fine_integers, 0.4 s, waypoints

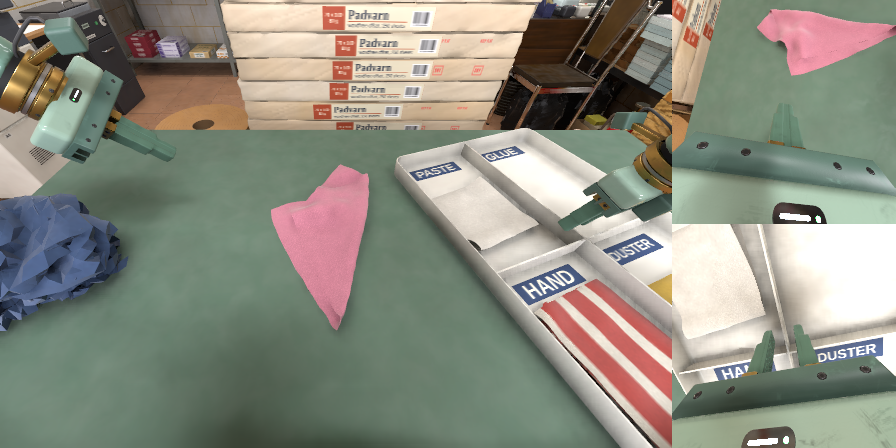R 532 -401 873, 24 9 -97, 35 -94 0, 28. L 571 253 979, 28 -57 -77, -94 0 -34, 0. Base. Head 0 48. Camera 222 0 1206, 67 0 -74, 0 -100 0
53231,-40121,87266,-30259,-5493,-3888,2801,57072,25300,97884,18650,-20832,9663,0,0,0,0,10,8364

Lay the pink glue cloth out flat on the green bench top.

53555,-39994,85297,-30252,-5488,-3907,2801,57074,25323,97878,18650,-20829,9666,0,-5,0,0,0,8363
